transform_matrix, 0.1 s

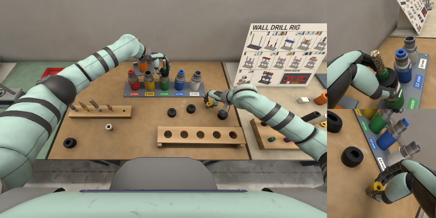R 445 -228 837, 0 0 -100, 87 50 0, 17, tips 13 24 105, 19 53 105, 5 55 105. L 577 -6 927, -28 -37 -88, -79 61 0, 39, tips 13 -10 105, 21 -62 106, 6 -62 106. Base. Head 0 56. Camera 106 -2 1395, 48 0 -87, 0 -100 0
right matrix: -0.497 0.868 0.002 0.445 0.868 0.497 0.004 -0.228 0.003 0.003 -1.000 0.837; gripper: 0.017; thumb: 0.013 0.024 0.105; index: 0.019 0.053 0.105; middle: 0.005 0.055 0.105
left matrix: -0.536 -0.795 -0.285 0.577 -0.701 0.607 -0.374 -0.006 0.470 -0.001 -0.883 0.927; gripper: 0.039; thumb: 0.013 -0.010 0.105; index: 0.021 -0.062 0.106; middle: 0.006 -0.062 0.106
base: 0.000 0.000 0.000
head: 0.000 0.979

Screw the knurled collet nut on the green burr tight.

right matrix: -0.497 0.868 0.002 0.445 0.868 0.497 0.003 -0.228 0.002 0.003 -1.000 0.838; gripper: 0.002; thumb: 0.014 0.041 0.100; index: 0.019 0.047 0.103; middle: 0.006 0.046 0.101
left matrix: -0.344 -0.920 -0.188 0.577 -0.815 0.392 -0.427 -0.005 0.467 0.007 -0.884 0.926; gripper: 0.041; thumb: 0.013 -0.009 0.105; middle: 0.006 -0.063 0.106
